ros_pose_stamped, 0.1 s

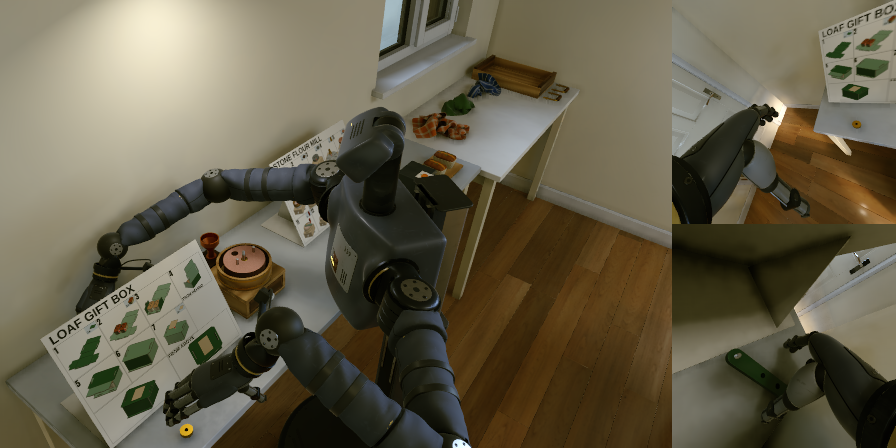R 684 -216 857, 16 -8 -98, 43 90 0, 96, tips 15 -12 123, 23 106 124, 6 106 125, -10 40 66, -21 39 59. L 455 284 1138, 0 0 -100, -98 18 0, 96, tips 15 28 114, 21 -121 114, 4 -122 115, -13 -122 112, -29 -118 91. Base. Camera 496 837 1954, -31 -73 -61, -94 34 7
right_pose: {position: {x: 0.6835, y: -0.2161, z: 0.8572}, orientation: {x: 0.217, y: 0.972, z: -0.021, w: 0.085}}
right_gripper: {position: 0.0960}
right_thumb: {thumb_x: 0.0149, thumb_y: -0.0120, thumb_z: 0.1231}
right_index: {index_x: 0.0235, index_y: 0.1057, index_z: 0.1242}
right_middle: {middle_x: 0.0064, middle_y: 0.1062, middle_z: 0.1254}
right_ring: {ring_x: -0.0100, ring_y: 0.0404, ring_z: 0.0658}
right_little: {little_x: -0.0213, little_y: 0.0391, little_z: 0.0591}
left_pose: {position: {x: 0.4549, y: 0.2841, z: 1.1380}, orientation: {x: -0.640, y: 0.768, z: -0.001, w: 0.001}}
left_gripper: {position: 0.0960}
left_thumb: {thumb_x: 0.0153, thumb_y: 0.0276, thumb_z: 0.1141}
left_index: {index_x: 0.0207, index_y: -0.1214, index_z: 0.1142}
left_middle: {middle_x: 0.0042, middle_y: -0.1217, middle_z: 0.1154}
left_ring: {ring_x: -0.0128, ring_y: -0.1217, ring_z: 0.1119}
left_little: {little_x: -0.0286, little_y: -0.1180, little_z: 0.0911}
base: {forward: 0.0000, left: 0.0000, turn_left: 0.000}

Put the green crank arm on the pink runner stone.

right_pose: {position: {x: 0.6816, y: -0.2167, z: 0.8505}, orientation: {x: 0.220, y: 0.973, z: -0.015, w: 0.069}}
right_gripper: {position: 0.0812}
right_thumb: {thumb_x: 0.0149, thumb_y: -0.0009, thumb_z: 0.1241}
right_index: {index_x: 0.0235, index_y: 0.0902, index_z: 0.1253}
right_middle: {middle_x: 0.0064, middle_y: 0.0945, middle_z: 0.1254}
right_little: {little_x: -0.0216, little_y: 0.0390, little_z: 0.0584}
left_thumb: {thumb_x: 0.0152, thumb_y: 0.0274, thumb_z: 0.1142}
left_index: {index_x: 0.0210, index_y: -0.1216, index_z: 0.1141}
left_middle: {middle_x: 0.0042, middle_y: -0.1216, middle_z: 0.1154}
left_ring: {ring_x: -0.0129, ring_y: -0.1219, ring_z: 0.1118}
left_little: {little_x: -0.0285, little_y: -0.1181, little_z: 0.0919}
